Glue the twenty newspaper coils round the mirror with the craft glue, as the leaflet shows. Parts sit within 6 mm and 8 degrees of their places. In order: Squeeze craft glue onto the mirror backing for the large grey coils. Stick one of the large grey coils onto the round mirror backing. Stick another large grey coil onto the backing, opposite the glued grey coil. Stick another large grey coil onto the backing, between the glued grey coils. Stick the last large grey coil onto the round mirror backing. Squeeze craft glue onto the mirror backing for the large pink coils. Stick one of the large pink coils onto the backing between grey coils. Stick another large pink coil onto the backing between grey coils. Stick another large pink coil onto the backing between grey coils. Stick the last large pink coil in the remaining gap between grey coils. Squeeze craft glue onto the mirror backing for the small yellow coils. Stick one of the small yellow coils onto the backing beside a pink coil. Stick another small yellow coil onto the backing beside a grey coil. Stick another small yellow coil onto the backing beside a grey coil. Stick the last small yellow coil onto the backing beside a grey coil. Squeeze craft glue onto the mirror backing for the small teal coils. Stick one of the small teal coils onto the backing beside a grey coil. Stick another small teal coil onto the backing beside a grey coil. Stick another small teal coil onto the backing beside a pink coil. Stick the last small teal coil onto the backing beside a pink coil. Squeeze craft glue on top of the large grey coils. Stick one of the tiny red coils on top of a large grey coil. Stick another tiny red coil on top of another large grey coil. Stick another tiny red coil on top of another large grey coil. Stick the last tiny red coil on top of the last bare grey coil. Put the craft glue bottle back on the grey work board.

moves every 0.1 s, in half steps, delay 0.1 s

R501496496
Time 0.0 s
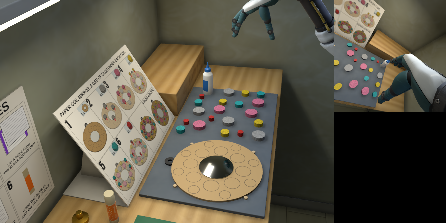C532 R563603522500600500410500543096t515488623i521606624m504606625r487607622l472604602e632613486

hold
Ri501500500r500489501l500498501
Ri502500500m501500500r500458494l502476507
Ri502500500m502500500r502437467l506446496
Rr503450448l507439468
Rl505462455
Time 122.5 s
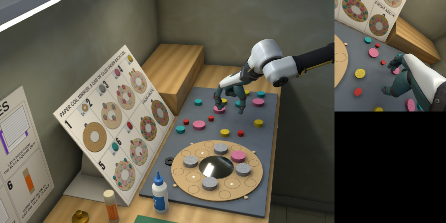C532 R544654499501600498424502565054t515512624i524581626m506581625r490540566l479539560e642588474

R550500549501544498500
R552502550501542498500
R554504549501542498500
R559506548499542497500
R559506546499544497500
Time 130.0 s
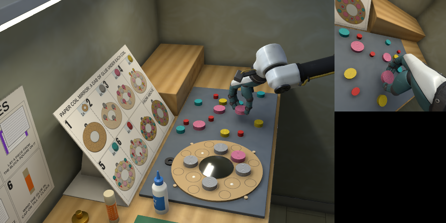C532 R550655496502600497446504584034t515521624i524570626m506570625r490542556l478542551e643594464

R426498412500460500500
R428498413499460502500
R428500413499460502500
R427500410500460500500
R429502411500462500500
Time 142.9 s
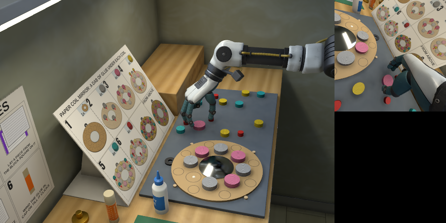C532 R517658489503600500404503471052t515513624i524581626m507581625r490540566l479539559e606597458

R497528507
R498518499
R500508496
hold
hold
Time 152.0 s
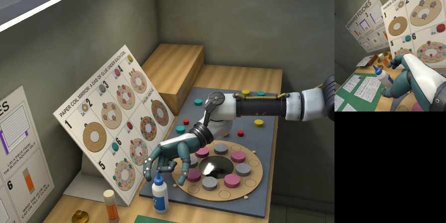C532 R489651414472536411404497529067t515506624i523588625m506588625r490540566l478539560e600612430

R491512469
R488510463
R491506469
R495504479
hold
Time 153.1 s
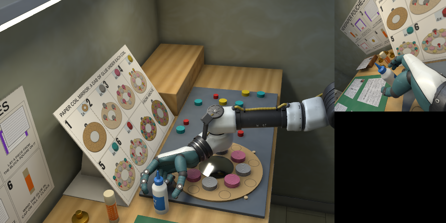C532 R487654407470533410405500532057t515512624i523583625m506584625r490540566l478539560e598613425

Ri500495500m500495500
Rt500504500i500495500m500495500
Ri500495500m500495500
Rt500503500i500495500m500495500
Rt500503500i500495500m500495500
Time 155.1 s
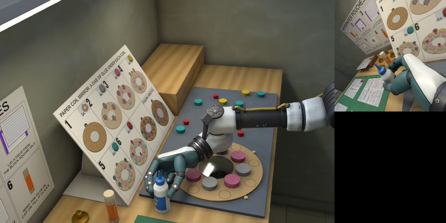C532 R487654407470533410405500532029t515523624i524566626m506567625r490540560l479540554e598613425

R501470503511498506500r500501498l500501498
R502474501519494512500
R504478501528492515500
R503478503534490517500r500501499l500501499
R502478505535490520500
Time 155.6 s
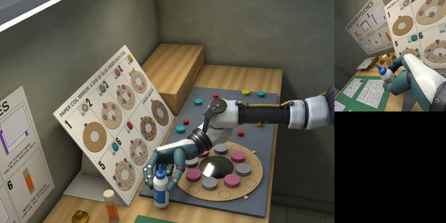C532 R487649408470541414405491528029t515523624i523566625m506567625r490541557l478541552e600613425

R500478504537488521500
R501480503537488521500r499501499
R501482503538490519500
R502484505536490518500
R504484506535488520500
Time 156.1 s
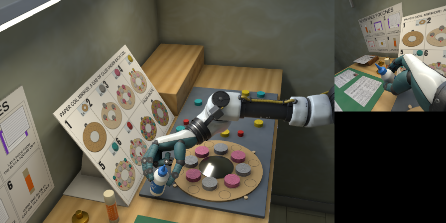C532 R487646410469563428406467512029t515522624i523566625m506567625r490542556l478542551e602614425

R504484506535488520500
R504484506536488518500
R502484505536488518500
R502486505536488518500
R502488505536488518500
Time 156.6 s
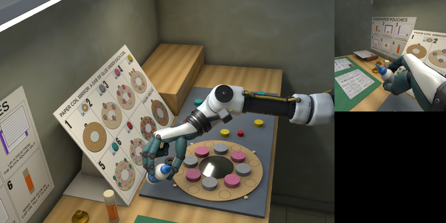C532 R487643413464576446413452490029t516522624i523566625m506567625r490542556l478542551e603614425

R502488507536488518500
R503488508535488520500
R505490508536488518500t500521494m500491497
R505490508538488519500
R505490508538488519500
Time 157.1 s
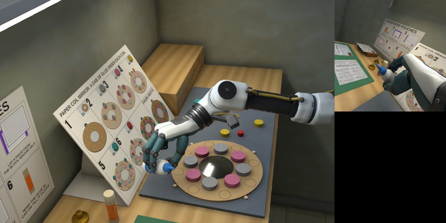C532 R487642416457584467423446466029t515523624i523566625m506567625r490542556l478542551e604615425

R503492508536488518500
R503494508536488518500
R503494508536486518500
R503494508536486518500
R503496510537486516500
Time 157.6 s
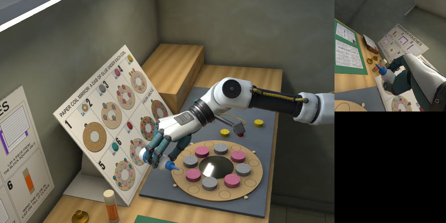C532 R487641419446583487436450442029t515523624i523566625m506567625r490542556l478542551e605615425

R503496510537488516500
R505498508537488516500
R505498508538488519500
R505500508538486519500
R505500510537486516500
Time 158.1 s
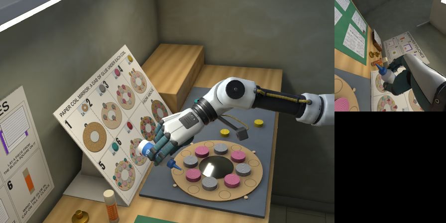C532 R488641423435576506450463422029t515523624i523566625m507567625r490542556l478542551e607616424

R505500510537486516500
R503502510537488516500
R503504510537488516500
R503506510537486516500
R505506510537486516500
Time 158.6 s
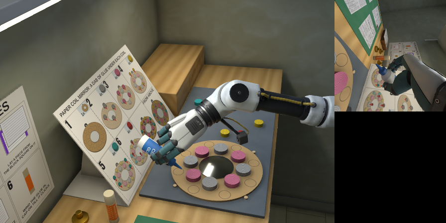C532 R488642426424562519463483409029t515523624i523566625m507567625r490542556l478542551e609617423

R505508510537486516500
R503508508537488514500t502520495
R503510508537486514500
R503510508537486514500
R505512508537486516500
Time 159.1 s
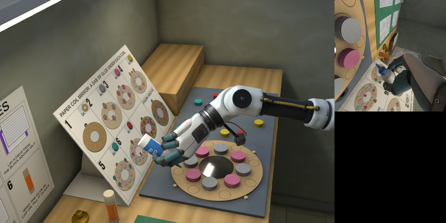C532 R488644429414544526475509404029t515523624i523566625m507567625r490542556l478542551e612617422

R503512508537488516500
R504512506537486514500
R502512505536488514500
R503514503532488512500
R501518503521494508500
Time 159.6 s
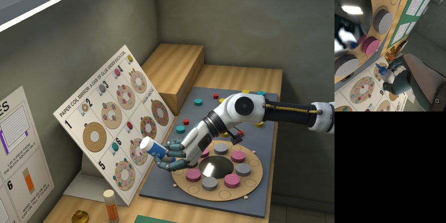C532 R488647431408527527482533407029t516523624i523566625m507567625r490542556l478542551e613618422

R501518503
R500514500
hold
R501498498
hold
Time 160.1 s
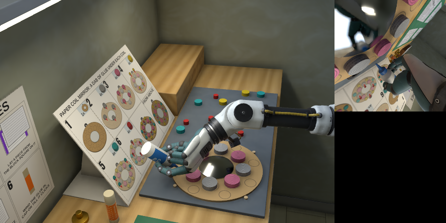C532 R488651432406521527483540410029t516523624i523566625m507567625r490542556l478542551e613618421

hold
R499504497502498501500
R497512497504498501500
R497514497505498504500
R498510495503498503500
hold
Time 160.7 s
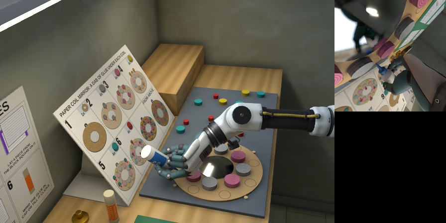C532 R488653432405519526484542411029t516523624i523566625m507567625r490542556l478542551e613618421

R499498497
hold
hold
R503486499502500501500
R502476501
R503468508500502500500
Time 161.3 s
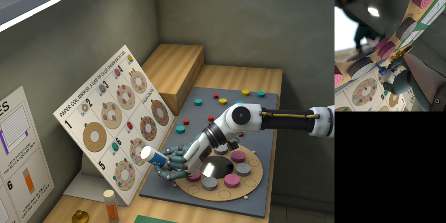C532 R488652432405518526484543411029t515523624i523566625m507567625r490542556l478542551e613618421

R506466519500506500500
R510470536500510500500
R515480551500512500500
R518488560500514500500
R517496562502516501500
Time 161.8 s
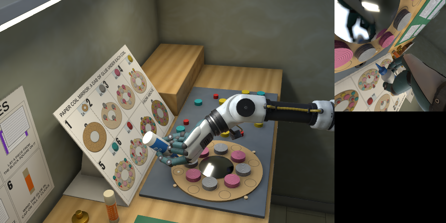C532 R490647442408519533477542412029t516523624i523566625m507567625r490542556l478542551e616617427

R515504555502514501500
R513514545500512500500
R510522530500510500500
R504526517
R502524505
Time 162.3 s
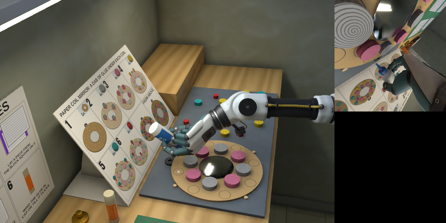C532 R493650452411519541469542415029t516523624i523566625m507567625r490542556l478542551e618616431

R502516501
R503508499
hold
hold
R501494498
R499486497t500520495
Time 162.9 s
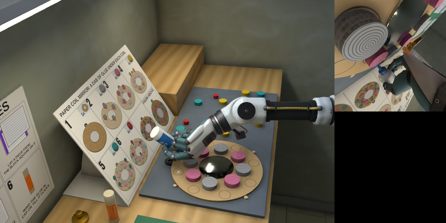C532 R493654453411518542469542415029t516523624i523566625m507567625r490542556l478542551e618616430

R501476496
R514468492
R530468490
R548472486
R561478480
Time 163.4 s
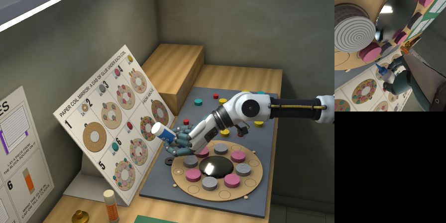C532 R496648452411519542469543415029t515523624i523566625m507567625r490542556l478542551e624616431

R571484478
R573488477
R576492475499502502500
R572494474
R575498473500502500500
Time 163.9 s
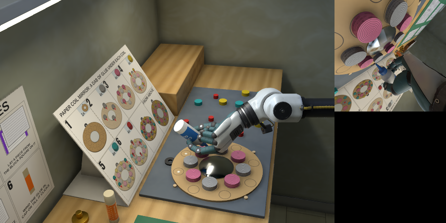C532 R514646447411519542468542415029t515523624i523566625m507567625r490542556l478542551e643615431

R575500473
R576506473
R574508475
R568512479
R557514481502502501500
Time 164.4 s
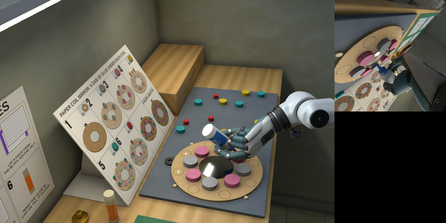C532 R532647441412519543468542415029t515523624i523566625m507567625r490542556l478542551e660610428

R540518485
R526524488
R511524494
R501520496
R499512497
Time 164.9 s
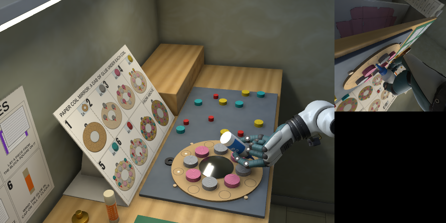C532 R540652438412518544467543416029t515523624i523566625m507567625r490542556l478542551e665609424

Rt502521495
hold
hold
hold
hold
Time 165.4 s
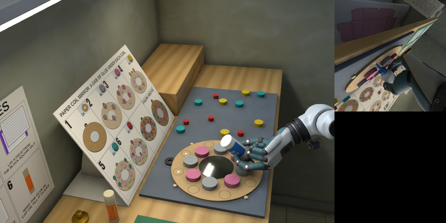C532 R540654438412518544467543416029t515523624i523566625m507567625r490542556l478542551e665609424

R496498500
R494500500
hold
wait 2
R499486497
R497476497500498500500
